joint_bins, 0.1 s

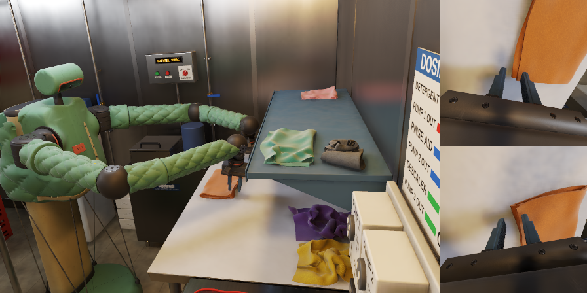R joints 87 22 -86 75 -85 92 -42, 901 -11 944, -13 9 -99, -99 -10 12, 31. L joints 85 38 -82 82 93 -97 -43, 891 221 946, -14 -5 -99, -99 -4 15, 29. Torso joints 622. Base. Camera 1306 -1340 1646, -30 89 -34, 95 30 -8

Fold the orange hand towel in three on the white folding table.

130 129 128 130 126 127 128 76 129 128 129 129 126 129 129 77 128 128 128 128
